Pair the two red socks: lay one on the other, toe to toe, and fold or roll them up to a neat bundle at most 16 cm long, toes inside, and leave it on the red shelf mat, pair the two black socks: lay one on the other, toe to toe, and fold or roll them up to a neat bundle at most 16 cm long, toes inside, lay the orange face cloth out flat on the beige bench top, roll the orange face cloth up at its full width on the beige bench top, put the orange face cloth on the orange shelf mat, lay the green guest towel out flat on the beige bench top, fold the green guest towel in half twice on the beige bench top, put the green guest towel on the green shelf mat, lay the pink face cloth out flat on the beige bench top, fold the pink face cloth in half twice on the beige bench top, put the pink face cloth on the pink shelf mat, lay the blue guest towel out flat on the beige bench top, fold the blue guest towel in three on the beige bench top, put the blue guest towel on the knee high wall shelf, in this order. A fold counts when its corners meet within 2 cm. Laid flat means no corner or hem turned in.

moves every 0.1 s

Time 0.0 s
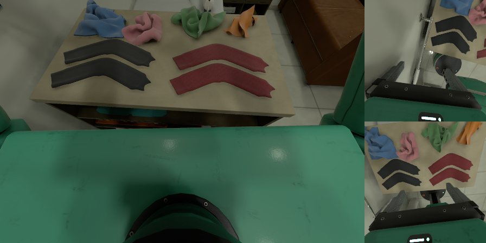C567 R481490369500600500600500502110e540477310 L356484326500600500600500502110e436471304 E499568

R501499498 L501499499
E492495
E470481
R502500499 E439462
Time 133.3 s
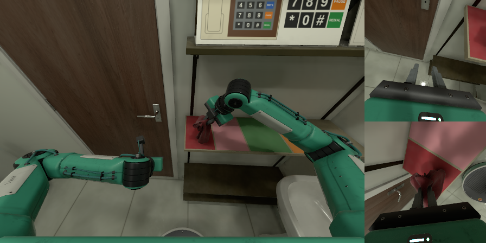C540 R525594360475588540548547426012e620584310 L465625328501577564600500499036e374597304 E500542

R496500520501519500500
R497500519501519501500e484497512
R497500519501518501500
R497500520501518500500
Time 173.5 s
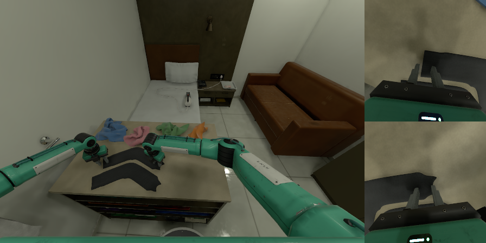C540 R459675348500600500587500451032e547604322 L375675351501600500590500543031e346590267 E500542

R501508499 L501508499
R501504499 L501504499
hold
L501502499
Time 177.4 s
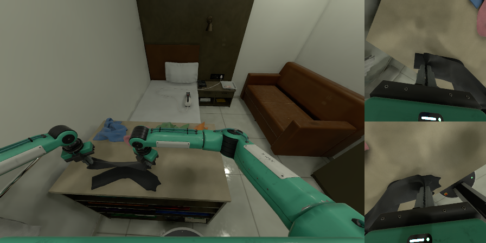C540 R455646333500600500587500451003e548595327 L376646335501600500590500543005e337571252 E500542

R500516491 L500515491
R501518493 L500516493
R501518494 L501517494
R501518494 L501518494
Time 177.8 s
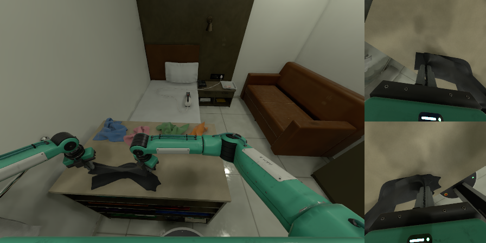C540 R455654329500600500587500451003e548599325 L376654331501600499590500543005e337572251 E500542

R501518494 L501517494
R501516495 L500515494
R501510496 L501510496
L501503498
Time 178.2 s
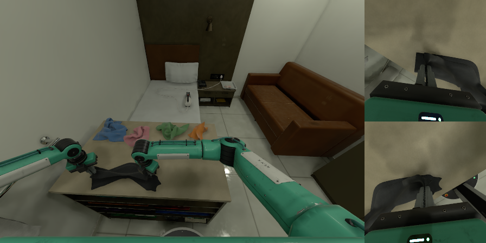C540 R455661327500600500587500451003e548603323 L376661329501600499590500543005e338573251 E500542

R501499499
hold
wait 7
R501500498e498497501 L501500499
R501505496 L501505496
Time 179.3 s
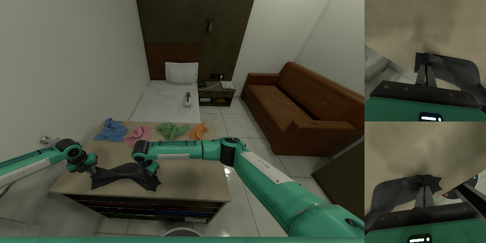C540 R455661327500600500587500451003e548603323 L376661329501600499590500543005e338573251 E500542

R500510493 L501510493
R500514492 L500513491
R501514492 L500513491
R501514492 L501513492
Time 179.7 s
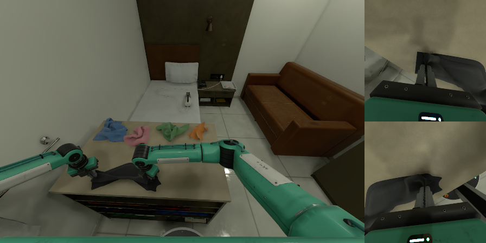C540 R454666325500600500587500451003e548606322 L376666327501600499590500543005e338574250 E500542

R501513493 L501513493
R501513494 L501513494
R501513494 L500513494
R501512495 L500513495
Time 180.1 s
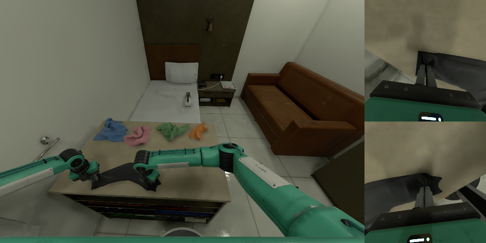C540 R455673322500600500587500451003e547609320 L376673324501600499590500543005e338576250 E500542

R501511495 L500511496
R500507497 L501506497
hold
R501499499
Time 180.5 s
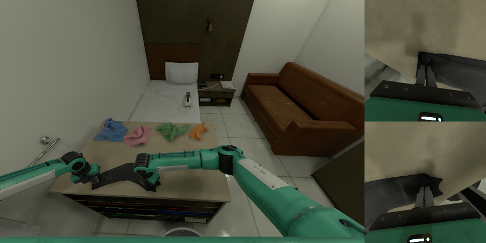C540 R454676321500600500587500451003e547611319 L376677323501600500590500543005e338577250 E500542

hold
hold
R502500498500500500514 L500500498500500501504
R503500497500500500512e500498502 L499500498500500501508
R504500497 L498500498500500500500
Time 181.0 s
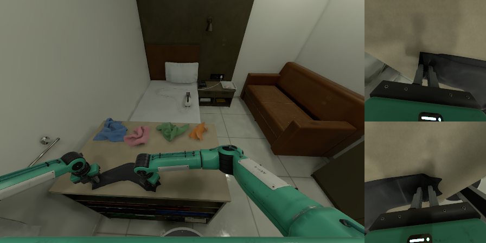C540 R455676321500600500587500451015e547610319 L376676323500600500590500543013e338577250 E500542

R504500498500500500506 L498500498500500500507
R504500497 L498499497
R504500497500500500508 L498499497500500500506
R504500497 L498500497
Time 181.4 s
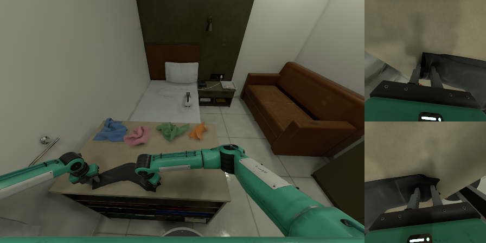C540 R456676320500600500587500451029e549610319 L375676322500600500590500543025e338576250 E500542

R504499497500500500507 L498500497500500500507
R504499497 L498500497
R503499497 L498499498
R502494498 L499494498
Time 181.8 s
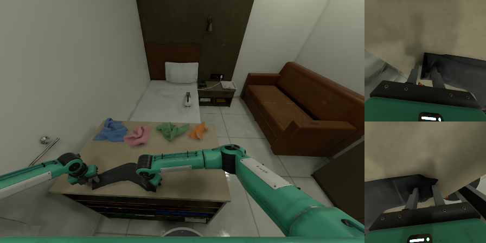C540 R457676319500600500587500451036e550610319 L373676322501600500590499543033e337575249 E500542

R501488499 L500488499
R501485500 L500484500
R502483500 L502482500
R505475505 L509475505500504500500
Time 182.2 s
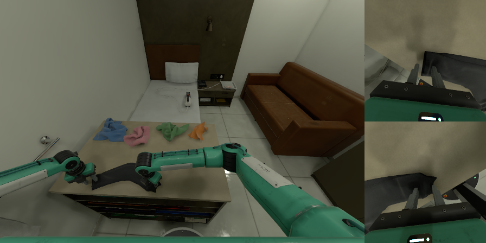C540 R458670319500600500587500451036e551608320 L373671322500600500590500543033e337572248 E500542

R508466511e506482511 L515466510500508500500
R510462513e507479512 L518461513500509500500
R509463512e506481510 L518464512500508500500
R506477507 L512478506500505500500
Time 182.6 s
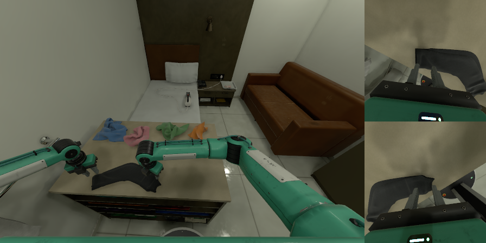C540 R461656324500600500587501451036e554601325 L380656327500600500595500532033e337571249 E500542

L505492501500502500500
hold
L500499499
R501499499
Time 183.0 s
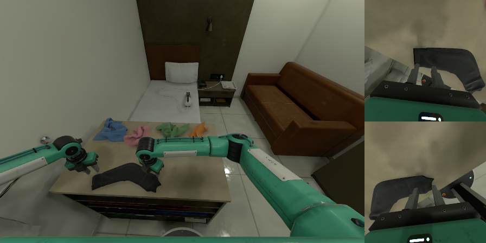C540 R462654325500600500587500451036e555600325 L381654327501600500595499530033e337571250 E500542

hold
R512497501500499500500 L512499498500503500500
R531495506500496500500 L529499497500509500500
R545493509500494500500 L542500496500513501500e506516518
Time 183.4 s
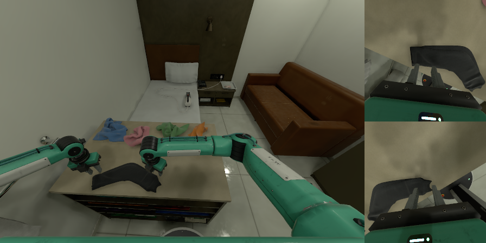C540 R468653326500600500588500453036e561599326 L387654327501600500597499524033e338573252 E500542

R549493508500493500500 L546500495500515501500
R548493507500493500500 L546500496500515500500
R547492507500493500500e544489498 L545501495500514500500
R546492508500493500500e543487497 L544501495500514500500
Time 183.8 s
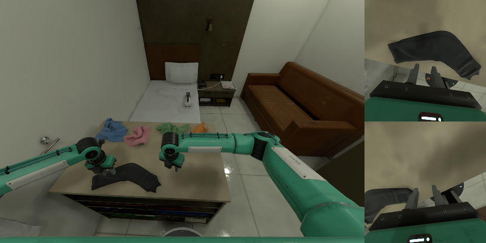C540 R487650330499600501593501463036e581595325 L405655325500600500600500502033e341582260 E500542

R545492508499493499500e541488494 L543502495500515500500
R543491508499493499500e538488491 L543505495500514500504
R541491509500492500500e536487490 L542508494500512500500
R538492509500492500500e534487490 L541510493500512500500
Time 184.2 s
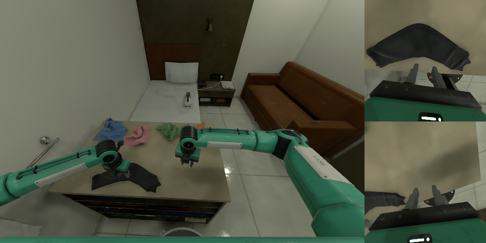C540 R506646334500600500596500474036e598590321 L424657323500600500598500482037e348593270 E500542

R536491508500492500500 L540511493500512500500
R535490508500491500500 L540512493500511500500
R536491509500491499500 L540513493500511500500
R534492509500492499500 L538513493500511500504e524520521
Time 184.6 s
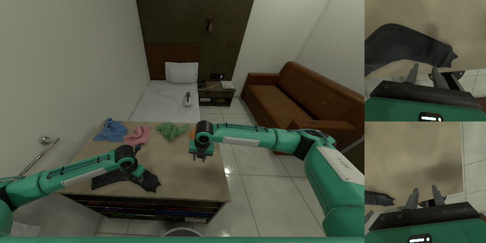C540 R521643338500600500599500486036e612584316 L441663320500600499594500465037e358604279 E500542

R530492508500492500500 L534513493500512499500
R524493506500493500500 L526514495500509499500
R516495503 L518514496500504500500
R508497501 L511514498
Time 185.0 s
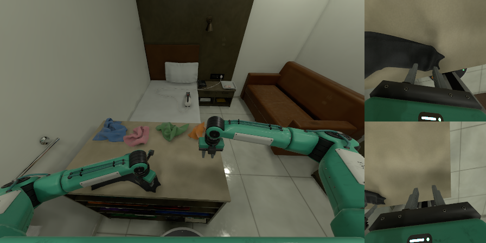C540 R531640341500600500600500496036e619581311 L451668319500600499589500454041e365610285 E500542

L507514498
L504515499501500500503
L503515499
L502511499500500500494
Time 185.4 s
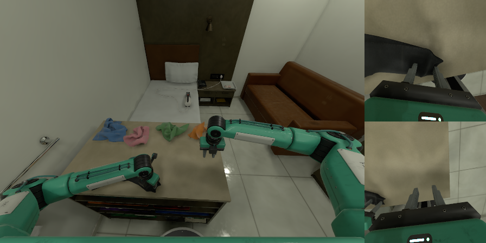C540 R532640341500600500600500495036e620581311 L455676318500600500588500453044e368614285 E500542

hold
R500500499 L501502498500500499494
hold
hold
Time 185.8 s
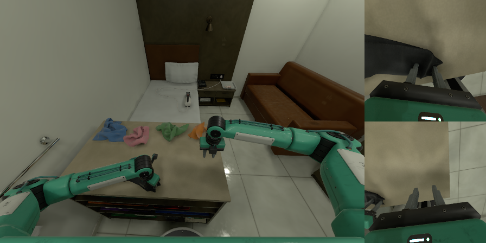C540 R532640341500600500600500495036e620581311 L455676318500600500589500454037e368614285 E500542

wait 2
L500502499500500500504
hold
R499499500
L500502499499500499496
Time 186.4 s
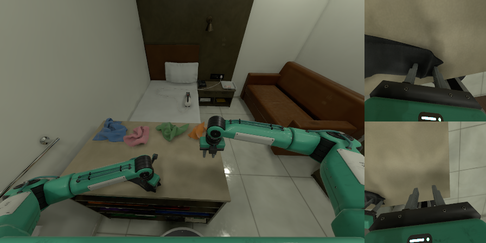C540 R532640341500600500600500495036e620581311 L455676318499600500589501454041e368614285 E500542

hold
hold
hold
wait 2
L499502499500500500493
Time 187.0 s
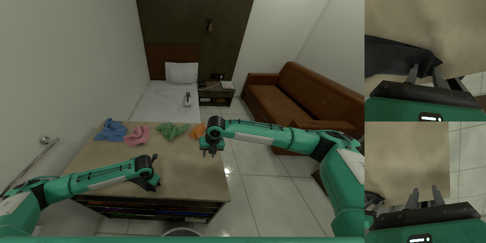C540 R532640341500600500600500495036e620581311 L455676318500600500589500454037e369614285 E500542

L498502499500500500490
L497502500500500499490
L497501500499500499490
L496501500499500500490
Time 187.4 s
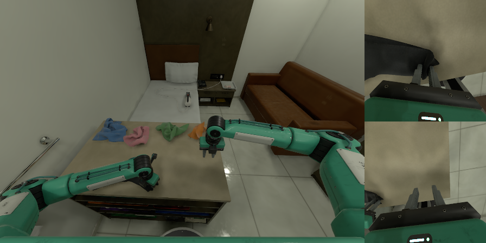C540 R532640341500600500600500495036e620581311 L454676319500600500589500454018e368614285 E500542

L497502500500500500493
L497502500
L497501500500500500496
L496501500
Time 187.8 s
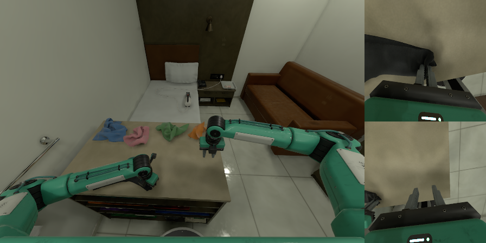C540 R532640341500600500600500495036e619581311 L453676319500600500588500453007e367613284 E500542

L496502500
L496501501
hold
L497502500
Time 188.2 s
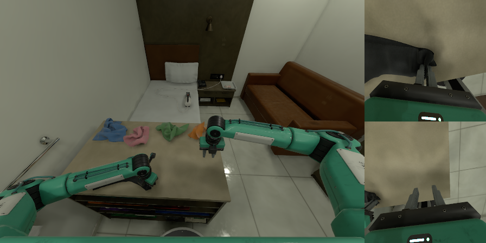C540 R532640341500600500600500495036e619581311 L452676320500600500588500453007e366613284 E500542

hold
hold
hold
hold
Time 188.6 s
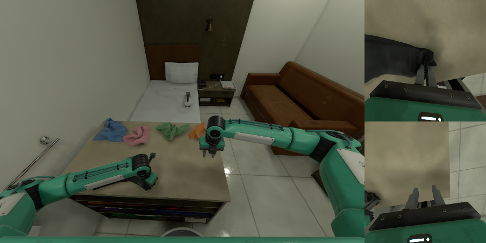C540 R532640341500600500600500495036e619581311 L452676320500600500588500453007e366612284 E500542

L497494500499497498500
L495487500499494496500
L491480500500493495500
R500499498 L488476500500493495500
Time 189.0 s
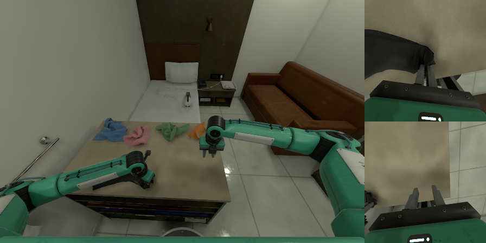C540 R532640341500600500600500495036e620581311 L449670320506600499592494461007e363610281 E500542

L485475501499493495500
L482475503499493495500
L478476504499493495500
L475478504499493495500
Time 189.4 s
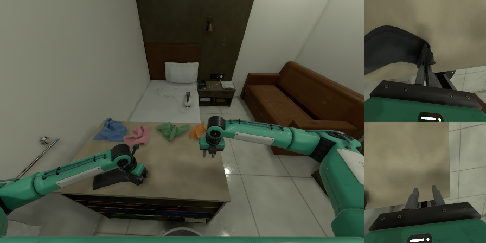C540 R532640341500600500600500495036e620581311 L440660322513599499595487471007e354602276 E500542

L473481504499493495500
L472484503499494495500
L470487504499494496500
L468490505499493496500
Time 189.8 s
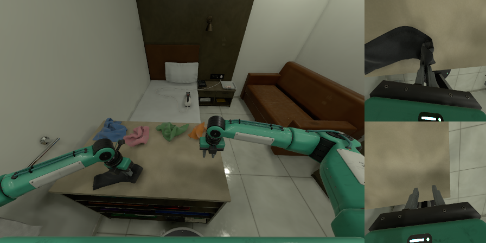C540 R532640341500600500600500495036e620581311 L428654324520598499596480480007e346591267 E500542

L468496505499493495500
L468501504499493495500
L469504504500493495500
L471508504500493495500
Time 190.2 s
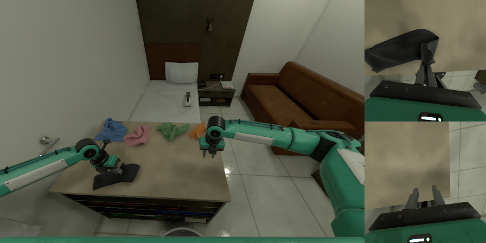C540 R532640341500600500600500495036e620581311 L414655326528596501596472491007e340582257 E500542

L473511504499493496500
L475514503499493496500
L477517503500493495500
L480520502500493495500
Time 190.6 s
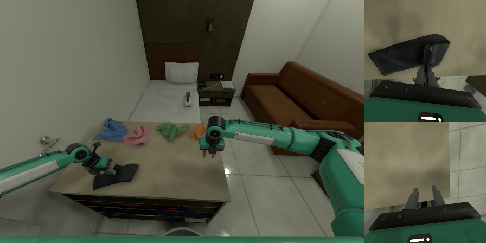C540 R532640341500600500600500495036e620581311 L403662328535594503594465501007e338578252 E500542

L484520501499493496500
L488520501499493496500
L492518501500493495500e501503501
L495515500500494496500
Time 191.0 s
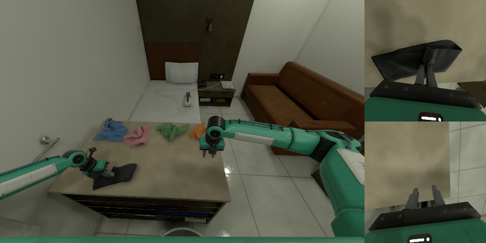C540 R532640341500600500600500495036e620581311 L398670329540591505591460510007e338579251 E500542

L498508499500496498500
hold
hold
hold
L500498499500500500505
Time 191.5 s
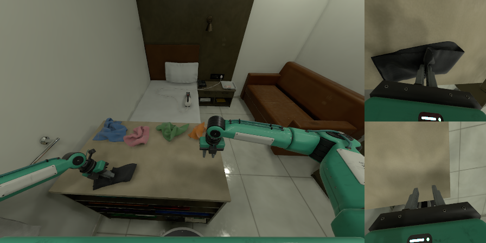C540 R532640341500600500600500495036e620581311 L398672329542591506590458513007e338579251 E500542

L499497499500500500516
L498497499
L498496499
L496495498
